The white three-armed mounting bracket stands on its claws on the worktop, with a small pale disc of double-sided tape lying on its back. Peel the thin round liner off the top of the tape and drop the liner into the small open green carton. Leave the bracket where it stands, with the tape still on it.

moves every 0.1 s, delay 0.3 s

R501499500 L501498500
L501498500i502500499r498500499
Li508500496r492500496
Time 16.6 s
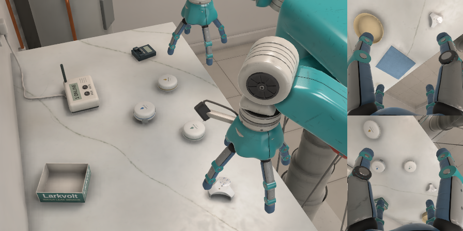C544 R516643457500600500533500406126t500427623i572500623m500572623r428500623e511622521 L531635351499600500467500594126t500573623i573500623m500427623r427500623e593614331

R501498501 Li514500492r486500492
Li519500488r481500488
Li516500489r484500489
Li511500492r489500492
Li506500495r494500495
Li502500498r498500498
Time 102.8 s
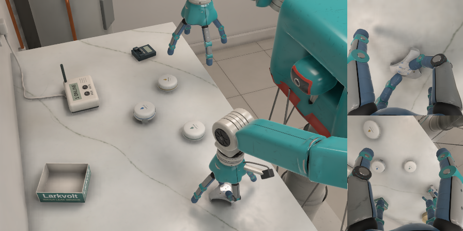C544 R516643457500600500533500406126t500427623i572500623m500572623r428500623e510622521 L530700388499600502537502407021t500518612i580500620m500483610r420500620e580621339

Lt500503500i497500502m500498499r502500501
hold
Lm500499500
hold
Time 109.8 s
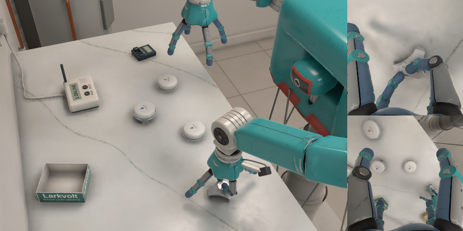C544 R516643457500600500533500406126t500427623i572500623m500572623r428500623e510623521 L529701392498600506536506407008t500510609i590500614m500489610r410500614e578621341

L502498497t500504501i506500495m500496501
L503499497t500505501i503500497m500494501r496500497
L503499497t500505501i503500497m500494501
L502499497t500506501m500492501
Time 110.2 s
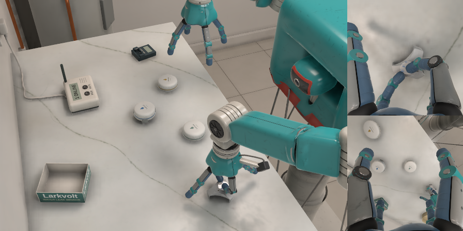C544 R516643457500600500533500406126t500427623i572500623m500572623r428500623e510623521 L529701391501600497537497407008t500511610i592500612m500490610r410500614e576620344

L502498497t500506501m500493501r497500497
L502499497t500506501m500493501r497500497
L502499498t500503500r497500497
Lt500499500m500497502r498500498
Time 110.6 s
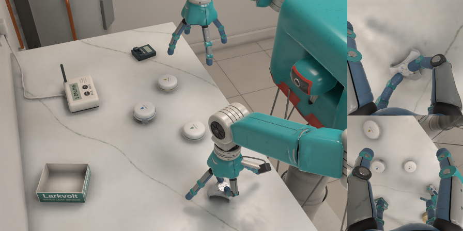C544 R516643457500600500533500406126t500427623i572500623m500572623r428500623e510623521 L530700390501600497537497407019t500516611i595500609m500484610r407500612e577620343

hold
L501499500t500498500
Lr498500498
L501499500m500499503r498500498
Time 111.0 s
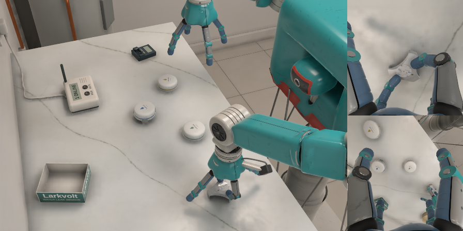C544 R516643457500600500533500406126t500427623i572500623m500572623r428500623e510623521 L530700389501600497537497407028t500520611i596500608m500480610r408500612e577620343

hold
Lm500500503
L501499499501500500500r496500497
L501499499503500501500
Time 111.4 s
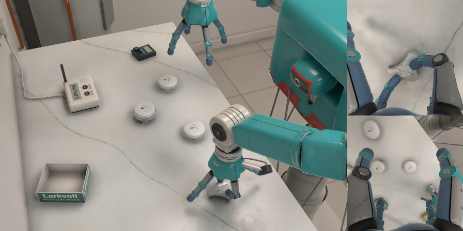C544 R516643457500600500533500406126t500427623i572500623m500572623r428500623e510623521 L530700389501600497537497407026t500519611i596500608m500480611r410500613e577620342

L502499499503500501500
L502499498503500502500t500496500m500504500r496500496
L501499499503500502500t500498499i499500501m500504498
L501498499503500501500t500498499i496500503m500505498r500500499
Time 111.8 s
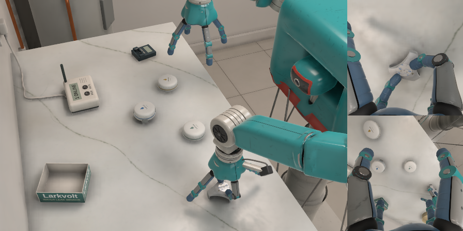C544 R516643457500600500533500406126t500427623i572500623m500572623r428500623e510623521 L530700389500600500537500407025t500519611i596500608m500481612r407500612e578620341

Lt500498499i495500504m500504498r501500501
Li495500504
Lr501500500
Li497500503
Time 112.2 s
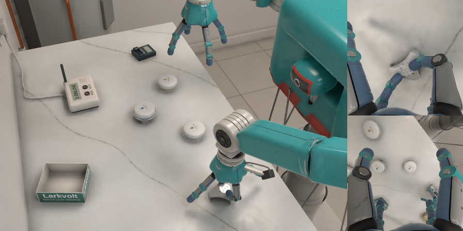C544 R516643457500600500533500406126t500427623i572500623m500572623r428500623e510623521 L531700388498600504537504407021t500517611i594500610m500484611r408500612e580620339

Li496500503
Li496500503r503500502
Lt500497498i499500501m500505497
L501498500501500501500t500494496i498500501m500510494
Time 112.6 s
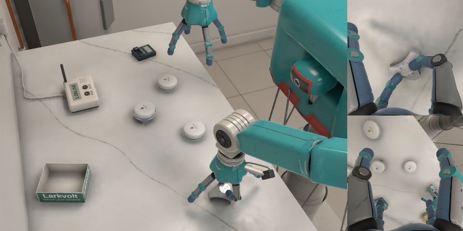C544 R516643457500600500533500406126t500427623i572500623m500572623r428500623e510623521 L531700388498600504537504407020t500517611i591500613m500484611r410500613e581621339

L501499500502500501500t500492495i497500502m500513492r504500503
L501499500502500501500t500491494i497500502m500513491r505500503
Li495500503m500514491r506500503
L501499501501500500500t500490494i495500503m500515490r506500503
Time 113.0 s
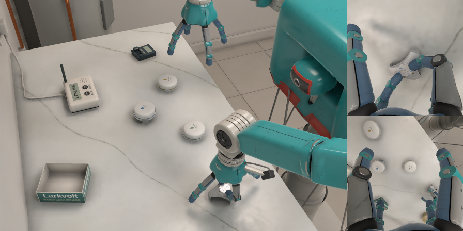C544 R516643457500600500533500406126t500427623i572500623m500572623r428500623e510623521 L531700388498600505537506407020t500517611i587500616m500484611r413500615e581621339

Lr505500503
Li496500502r504500502
Li496500502r504500502
hold
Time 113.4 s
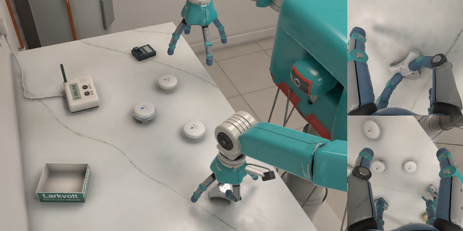C544 R516643457500600500533500406126t500427623i572500623m500572623r428500623e510623521 L531700389497600507537508407019t500517611i582500619m500484611r419500619e581621338

Li497500502m500516489r503500501
hold
hold
Li500500499
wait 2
L500498500t500486489i499500500m500522482r498500500
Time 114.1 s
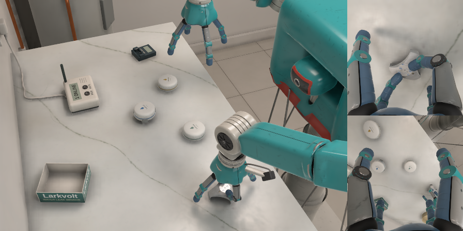C544 R516643457500600500533500406126t500427623i572500623m500572623r428500623e510623521 L531700389497600507537508407019t500516611i577500622m500484611r425500621e582621338

L500497500t500484488i500500501m500524480
L500497501m500524479
L499497502t500488492m500517487
L499498503t500490494i500500499m500512493
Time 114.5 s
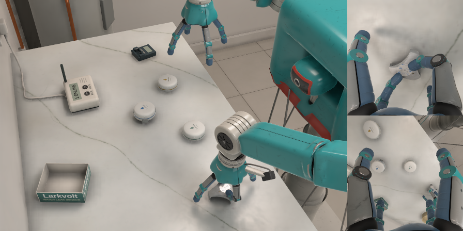C544 R516643457500600500533500406126t500427623i572500623m500572623r428500623e510623521 L531700388497600507537507407019t500516611i577500621m500484611r424500621e582621338

L499498503t500491495i501500499m500511494r501500500
Lt500492495i500500499m500510494
L500499501t500494497i498500501m500507496r502500501
Lt500497499m500503499
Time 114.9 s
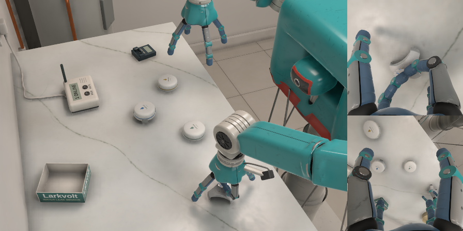C544 R516643457500600500533500406126t500427623i572500623m500572623r428500623e510623521 L530700389497600507537508407000t500507606i577500622m500497603r423500621e581621338

Lt500499500m500501500
Lt500500501m500499501
Lt500501501i501500500m500497502r499500499
Lt500503502i505500497m500493504r494500497
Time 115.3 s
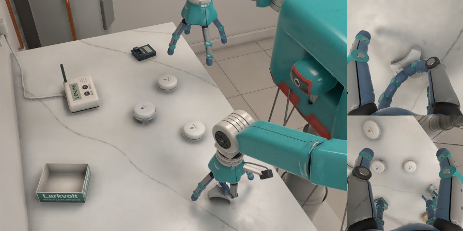C544 R516643457500600500533500406126t500427623i572500623m500572623r428500623e510623521 L530700390497600507537508407000t500506608i576500622m500497606r424500622e581621339

L501498500t500504502i519500488r480500488
Lt500504502m500495503
Li515500490r486500490
Li507500494r496500496
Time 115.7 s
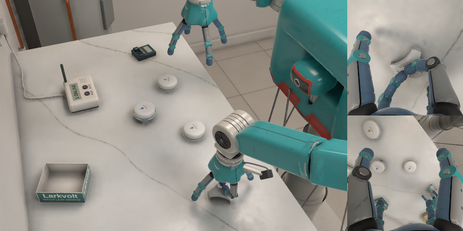C544 R516643457500600500533500406126t500427623i572500623m500572623r428500623e510623521 L530700389497600507537508407000t500508610i577500622m500494608r424500622e581621339

Lr497500497
L501499500499500500500r497500497
L501499500497500499500r497500497
L501499501494500498500i502500498
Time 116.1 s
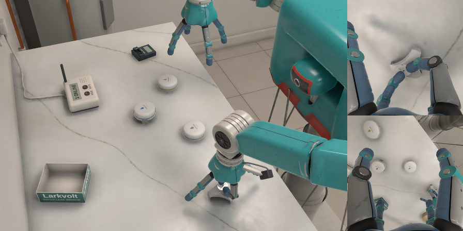C544 R516643457500600500533500406126t500427623i572500623m500572623r428500623e510623521 L530700389497600507537508407008t500511611i595500609m500490611r407500611e581621339

L500499501493500497500i502500498
L500498501493500497500i502500498
L501498501492500497500i502500498
L501498501493500497500i502500498m500499501
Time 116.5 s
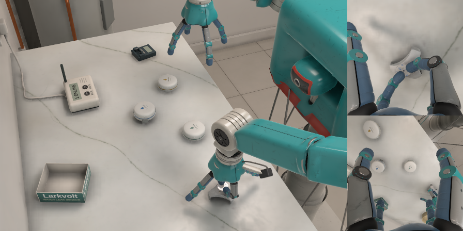C544 R516643457500600500533500406126t500427623i572500623m500572623r428500623e510623521 L530700389499600503537503407008t500511611i593500612m500490611r408500612e579621340

Lt500499500i502500498
L500498500499500500500
Lt500499499
Li504500497m500498501
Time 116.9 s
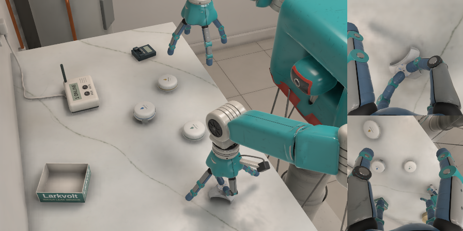C544 R516643457500600500533500406126t500427623i572500623m500572623r428500623e510623521 L530700389503600492537491407008t500512612i591500613m500490611r408500613e575619345

L501499501
Lt500499499
Li503500497
Li503500497
